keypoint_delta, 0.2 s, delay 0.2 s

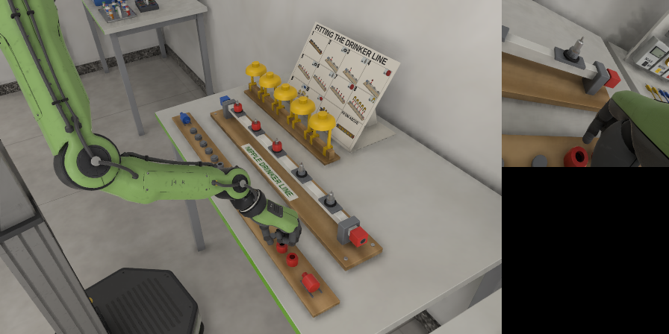R 25 745 628, 0 100 -1, 100 0 -8, 23, tips 15 21 124, 15 73 125, 6 43 74, -10 40 66. Base. Camera 786, -4 63 77, 100 7 0

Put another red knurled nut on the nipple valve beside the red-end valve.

R500513500496500500505500501t500500500i500500500m500500499r500500500 B500500500
